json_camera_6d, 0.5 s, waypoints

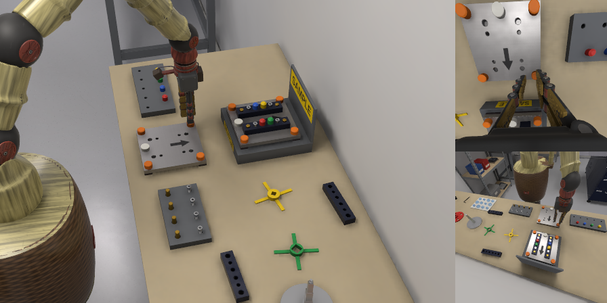R -117 -113 1878, 1 71 70, -23 -68 69, 24. Base. Camera 1298, 0 -72 -69
{"arm": {"position": [-0.117, -0.113, 1.878], "rotation": [-0.973, 0.171, -0.157, -0.232, -0.681, 0.694], "gripper": 0.024}, "base": [0.000, 0.000, 0.000]}

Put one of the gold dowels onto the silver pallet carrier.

{"arm": {"position": [-0.150, 0.014, 1.729], "rotation": [-0.973, 0.168, -0.160, -0.232, -0.680, 0.696], "gripper": 0.024}, "base": [0.000, 0.000, 0.000]}
